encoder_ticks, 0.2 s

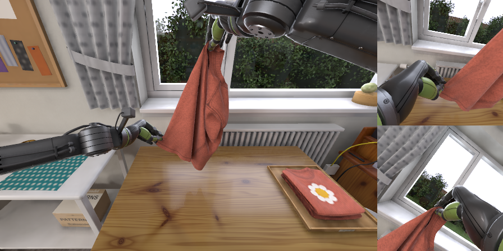R joints 130 32 -87 96 51 -64 69, 568 -62 547, 76 14 -64, 63 9 77, 0, tips 15 41 125, 22 52 126, 4 49 126, -12 47 122, -28 49 109. L joints 105 54 -102 114 44 -37 116, 568 106 243, 31 -70 -64, -95 -26 -18, 0, tips 14 -41 121, 22 -48 125, 3 -47 126, -13 -47 122, -28 -49 110. Torso joints 286. Base. Head 0 29. Camera 113 1 542, 88 0 -48, 0 -100 0
3533,2408,1055,3135,2626,1316,2830,0,15,41,125,22,52,126,4,49,126,-12,47,122,-28,49,109,3247,2663,886,3343,2553,1623,3373,0,14,-41,121,22,-48,125,3,-47,126,-13,-47,122,-28,-49,110,286,0,0,2048,2047,2373

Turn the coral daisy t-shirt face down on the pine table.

3532,2408,1055,3135,2626,1317,2830,0,21,84,98,18,26,113,5,35,118,-12,47,122,-28,50,109,3247,2663,886,3343,2552,1623,3374,0,19,-66,108,19,-28,114,5,-39,120,-13,-49,122,-28,-51,110,286,0,0,2048,2046,2374
